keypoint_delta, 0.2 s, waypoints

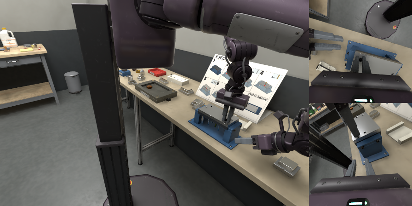R 347 444 483, -50 57 65, 87 28 42, 26. L 311 396 565, 1 100 -1, -73 1 68, 9. Base. Camera 510, 0 49 87, 100 -1 0

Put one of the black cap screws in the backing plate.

R500500500500501500500501499 L500502502508499497489499502 B500500500
